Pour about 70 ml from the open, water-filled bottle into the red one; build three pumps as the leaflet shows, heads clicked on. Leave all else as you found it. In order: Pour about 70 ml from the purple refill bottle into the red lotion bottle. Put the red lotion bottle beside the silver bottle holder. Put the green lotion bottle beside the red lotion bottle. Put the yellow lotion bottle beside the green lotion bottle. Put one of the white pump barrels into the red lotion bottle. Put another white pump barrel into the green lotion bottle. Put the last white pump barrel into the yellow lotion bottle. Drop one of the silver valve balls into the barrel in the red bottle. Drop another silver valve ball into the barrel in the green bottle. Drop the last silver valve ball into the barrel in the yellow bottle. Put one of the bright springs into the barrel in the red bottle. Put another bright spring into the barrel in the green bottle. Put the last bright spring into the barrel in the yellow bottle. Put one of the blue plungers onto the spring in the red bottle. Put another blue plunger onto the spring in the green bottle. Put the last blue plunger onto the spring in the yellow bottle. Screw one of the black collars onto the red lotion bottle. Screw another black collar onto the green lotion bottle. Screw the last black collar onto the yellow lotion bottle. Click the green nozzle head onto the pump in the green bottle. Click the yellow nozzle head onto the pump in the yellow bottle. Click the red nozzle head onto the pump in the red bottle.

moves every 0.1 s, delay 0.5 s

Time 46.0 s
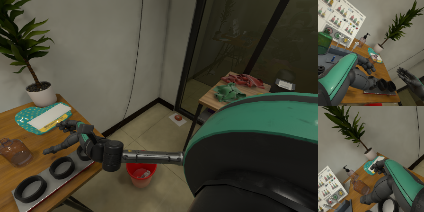C539 R424598321405526486485500599084t515497624i521596626m504596625r487597622l472596606e556596306 L399598262550526583586500448015t515468625i524438626m506438625r490460566l478461559e415557133 E451535

E502500
E517501
E543502
E577504
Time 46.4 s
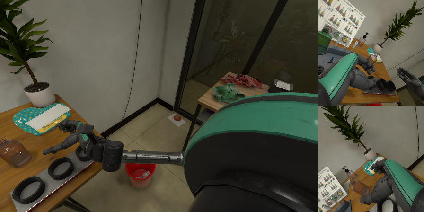C539 R424598321405526486485500599084t515497624i521596626m504596625r487597622l472596606e558596307 L399598262550525583586500448015t515468625i524438626m506438625r490460566l478461559e416557134 E451535

E609506
E636507
E652508
E659508
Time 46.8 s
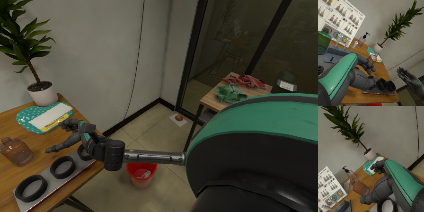C539 R427598323404526489488500599084t515497624i521596626m504596625r487597622l472596606e560596304 L400598265552526581584500446015t515468625i524438626m506438625r490460566l478461559e413557136 E453535

E654508
E639508
E613506
E580504
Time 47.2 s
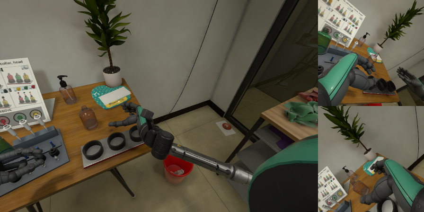C543 R475597345409526531533500595084t515497624i521596626m504596625r487597622l472596606e587595271 L425597304582526551552500415015t515468625i524438626m506438625r490460566l478461559e382556183 E478536

hold
hold
hold
hold
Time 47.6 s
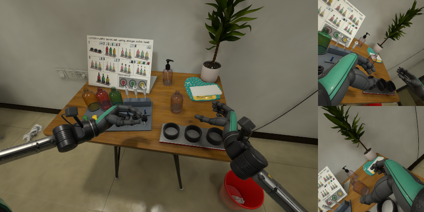C545 R548596337445526579582500557084t515497624i521596626m504596625r487597622l472596606e595594211 L484596333596526492492500400015t515468625i524438626m506438625r490460566l478461559e377555261 E515538

hold
hold
hold
hold
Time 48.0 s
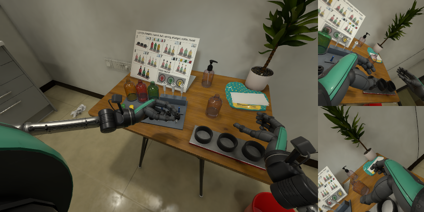C545 R570596324462526589592500539084t515497624i521596626m504596625r487597622l472596606e589594192 L506596334593526473472500404015t515468625i524438626m506438625r490460566l478461559e386555285 E527539

Rt500498500i500502500m501501500r500495500l500501500
Rt500495500i501506500m501504501r500477495l501486504
Rt500492499i502506499m502508500r502448472l505457497
Rt500493499i502506499m502508500r502452454l507444472
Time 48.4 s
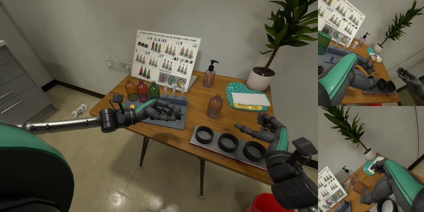C545 R570596324463526589592500539084t515497624i521596626m504596625r487597622l472596606e589594191 L506596334593526472471500404015t515468625i524438626m506438625r490460566l478461559e387555286 E527539

Rr503473453l505462452
Rm501503500l502487459
Rl500500483
Rl500501496
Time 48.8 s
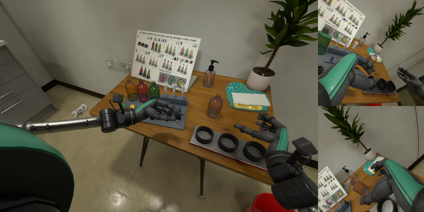C545 R570596324463526589592500539092t515493624i522602626m504599626r487580619l473587609e589594191 L506596334593526472471500404015t515468625i524438626m506438625r490460566l478461559e387555286 E527539

Rr500500498l500501498
R498502499499499500500
R494505498498497500500e499500497
R488509496496494500500e498500495
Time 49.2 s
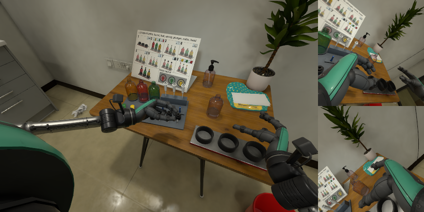C545 R570596324463526589592500539096t515488623i523604625m506606625r490540568l479538563e589594191 L506596334593526472471500404015t515468625i524438626m506438625r490460566l478461559e387555286 E527539

R483514493495490501500e498500493
R478516490494487501500e498500490
R474517487495485501500e498500489
R470515484496484502500e497498487
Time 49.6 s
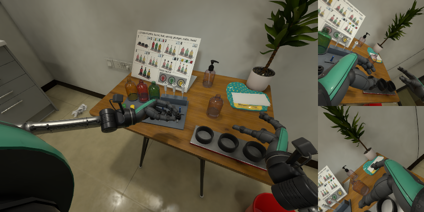C545 R569596324462527588592501540096t515488623i523604625m507606626r490540566l478539560e589594191 L506596334593526472471500404015t515468625i524438626m506438625r490460566l478461559e387555286 E527539

R467513481497482503500e497498485
R466507479500482504500e497497484
R467504477503482504500e497496483
R471498476506484505500e497495482
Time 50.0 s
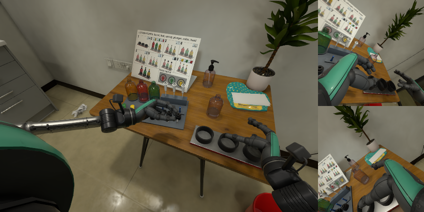C545 R561602320449533579585505553096t515488623i523604625m507607625r490540566l478539560e588594188 L506596334593525472471500404015t515468625i524438626m506438625r490460566l478461559e386555286 E527539

R476492477508487506500e497494482
R482488478510491506500e497494482
R490485480512495506500e497493482
R498486482512500506500e497493482
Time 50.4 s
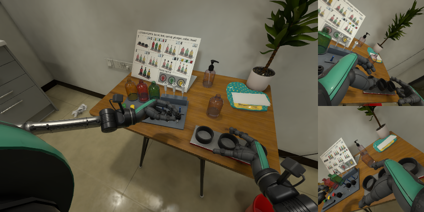C545 R547607312430531564569509572096t515488623i523604625m507607625r490540566l478539560e586593183 L506596334593525472471500404015t515468625i524438626m506438625r490460566l478461559e387555286 E527539

R505487485511505505500
R512491488509509504500e498492484
R517495490506512503500e498491485
R521500491503514502500e498492486
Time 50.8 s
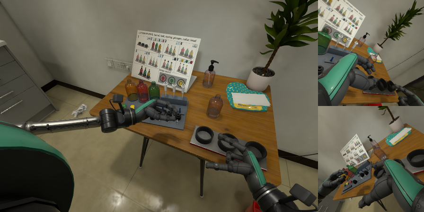C545 R537603302418518555556504583096t515488623i523604625m507607625r490540566l478539560e584592175 L507596334593526472471500404015t515468625i524438626m506438625r490460566l478461559e387555286 E527539

R522504491501514500500e498492487
R522508492498514499500e497493489
R521510492496514499500e497493490
R518513492495512499500e497495492
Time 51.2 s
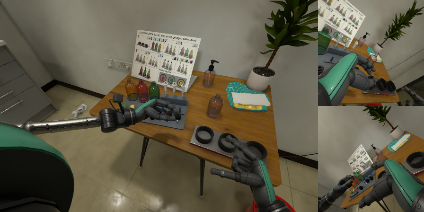C545 R540598297421506561561497579096t515488623i523604625m507607625r490540566l478539560e582588167 L506596334593525472471500404015t515468625i524438626m506438625r490460566l478461559e386555286 E527539

R515513493495510499500e498496493
R512511494495508499500
R508508495496505499500
R504505497497503499500
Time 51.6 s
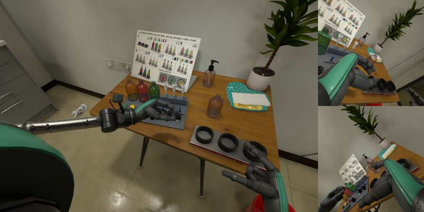C545 R551600293437505578578497563096t515488623i523604625m507607625r490540566l478539560e581585162 L507596334593526472471500404015t515468625i524438626m506438625r490460566l478461559e387555286 E527539

R502502499
hold
hold
hold
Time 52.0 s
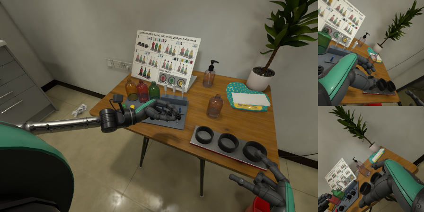C545 R557605291448512585585500552096t515488623i523604625m507607625r490540566l478539560e581583159 L507596334593526472471500404015t515468625i524438626m506438625r490460566l478461559e387555286 E527539

R499507499t500504502i501495501m500495500 L499492504503501508500t500504500i500496500m500496500
R499515499t500510502i501490501m500489500 L499484508506502516500t500510500i500491500m500491500
R500517500t500513501i500490500m500488500 L499480510507502517500t500515500i500486500m500486500
R500513500t500512501m500488500 L497486509506501513500t500517500i500483500m500484500
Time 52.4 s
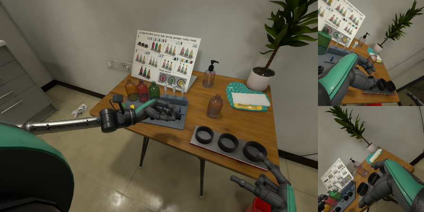C545 R558606290450514585586500551096t515488623i523604625m507607625r490540566l478539560e581582158 L507596334593526472471500404015t515468625i524438626m506438625r490460566l478461559e387555286 E527539

R500510500t500507500i500493499m500488500 L497490508504501510500t500518500i500483500m500483500
R500509499i500490500m500488500e498503501 L498491505503501509500t500517500i500483500m500483500e500489502
R500510500t500502498i500489500m500488500e498500502 L500492504503502509500e501496501
R500506500t500508499i500489500m500488500 L500488503504502509500
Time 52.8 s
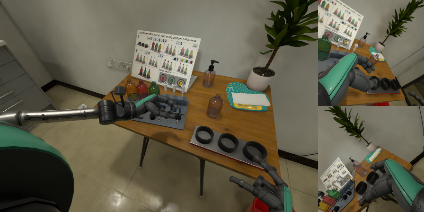C545 R558610290450514585586500551088t515494624i524595627m507599625r490540566l478539560e579583158 L506592336588540472469501405027t515474625i524432626m506432625r490460566l478461559e386548289 E527539

R500511499t500510500i500489500m500488500 L499495502503501509500
R500510499t500511500i500488500m500487500 L499489507505502513500
R500513500t500511500i500487500m500488500 L500480512508503520500
R500512500t500511500i500494500m500494500 L499477514510504526500e511519513
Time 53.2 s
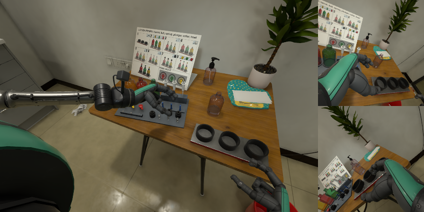C545 R558613289450514585586500551065t515504625i524584626m506583626r490540566l478539560e578585158 L505587339581553475469502405071t515496625i524410626m506410626r490460566l478461559e386538291 E527539

Rt500511500i500494500m500496500 L497479516511504529500e518527520
Rt500511500 L494485519510504527500
Rt500505499i500494499m500496499l501500499 L491492524509503523500
Rt500501500i500499500m500500499 L487499530508502520500
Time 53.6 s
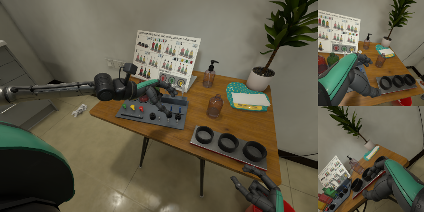C545 R558618290450514585586500551042t515514625i524572626m507570626r490540566l478539560e578586160 L504586341572565476466503406077t515499625i524407626m506407626r490460566l478461559e387538292 E527539

Rt500502499i500499499m500499499 L483507535507502519500
Rt501511497i499496498m500496498r500500498l500500498 L480513538507502519500
Rt500502500i500501500m500501501r500500501l500500501 L478516541508503519500
Rt500501500i500500501m499500500r500500501l500500501 L477517542507506515500
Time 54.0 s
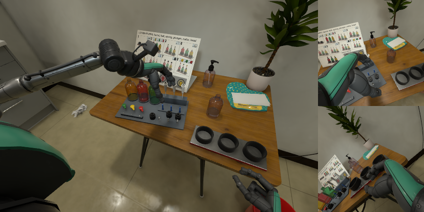C545 R558621290450514585586500551019t515529625i524562626m506562626r490540566l478539560e579586161 L501578349538591486459502409078t515499625i524407626m506407626r490460566l478461559e393548299 E527539

Rt500505499i500498500m500498499r500501498l500500499 L476517542505512508500
Rt499498501i500501500m500502500r500501500l501500500 L475517542503517503500
Rt499497501r500500501 L474517543502519500500
Rl500500501 L475517543501519499500
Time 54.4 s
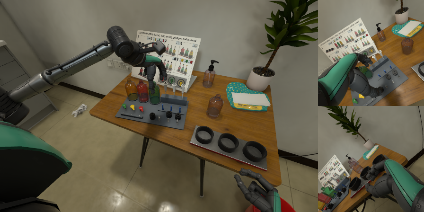C545 R558621290450514585586500551009t516535623i523558624m507559624r490540565l479539559e579586161 L493582364512599495456500410078t515499625i524407626m506407626r490460566l478461559e402553305 E527539

Rm500501501 L476516542501519499500
L479515536501517499500
L482515529501515500500
L487516520501511500500
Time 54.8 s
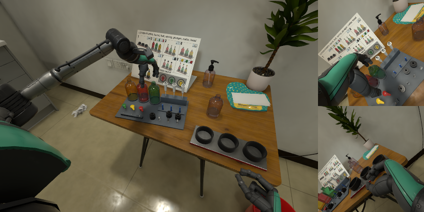C545 R558621290450514585586500551010t515535623i523559625m506560624r490541565l479539559e579586161 L483589382500600500440499420078t515499625i524407626m506407626r490460566l478461559e405555308 E527539

L493517511
L497514505
hold
hold
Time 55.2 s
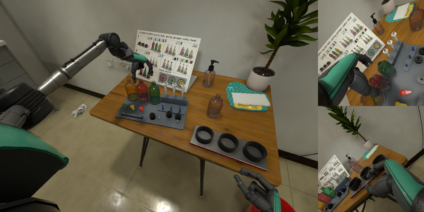C545 R558621290450514585586500551015t515532624i523561625m506562625r490540566l478539560e579586161 L474596398501600499421500438078t515499625i524407626m506407626r490460566l478461559e412557311 E527539

L500500500
hold
L500505500
L499514501501500500500
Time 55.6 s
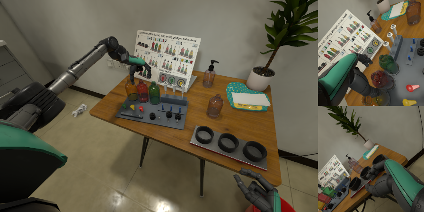C545 R558621290450514585586500551015t515532624i523561625m506562625r490540566l478539560e579586161 L471602402501600499417500444078t515499625i524407626m506407626r490460566l478461559e418559314 E527539

L499523501
L499527501
L500524500e502505499
L499519500
